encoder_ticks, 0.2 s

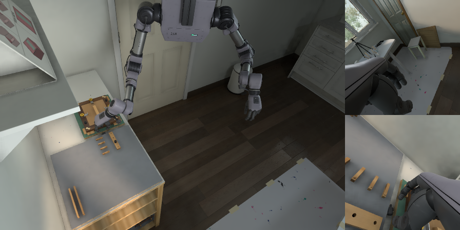R joints 2 14 74 -26 -72 76, 406 -489 47, -13 -7 -99, 31 -95 2, 21, tips 15 21 124, 23 72 126, 5 44 74, -11 40 66, -27 38 59. L joints -20 42 122 25 -59 24, 402 401 202, 1 -1 -100, -100 1 -1, 34, tips 15 -23 124, 23 -71 125, 5 -71 125, -11 -40 66, -27 -38 60. Torso joints 709. Base. Camera 1274 -169 1142, -67 9 -73, 4 100 8
2075,2207,2890,1752,1225,2916,21,15,21,124,23,72,126,5,44,74,-11,40,66,-27,38,59,1815,2528,3437,2334,1373,2323,34,15,-23,124,23,-71,125,5,-71,125,-11,-40,66,-27,-38,60,709,0,0,2048

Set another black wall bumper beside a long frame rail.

2070,2209,2893,1751,1236,2915,22,15,21,125,23,72,125,5,44,75,-11,40,65,-27,38,59,1816,2528,3437,2334,1372,2322,34,15,-23,124,23,-71,125,5,-71,124,-11,-40,66,-27,-38,59,709,0,0,2048
